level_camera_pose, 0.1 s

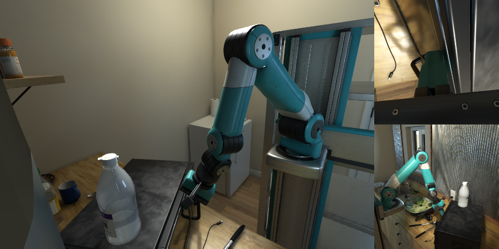R -25 435 502, -49 86 13, -83 -51 22, 0. Camera 654, -2 31 95, 100 6 0
R494609375451586513417449522000

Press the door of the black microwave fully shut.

R492608376450586513417449522000
